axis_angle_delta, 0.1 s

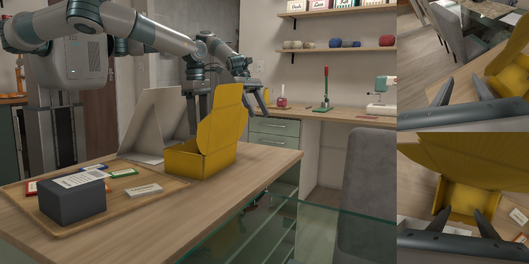R 686 8 131, 7 0 -100, 10 -99 1, 71. L 811 241 166, 58 -39 -71, -51 -86 6, 56. Base. Camera 1233 -872 345, -52 83 -21, 85 53 0

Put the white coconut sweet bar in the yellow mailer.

right position: -0.1 -7.4 0.7; rotation: 0.02 0.04 1.00 14.9
left position: 0.0 -0.2 0.1; rotation: 1.00 0.07 0.00 0.1
base: 0.0 0.0 0.0
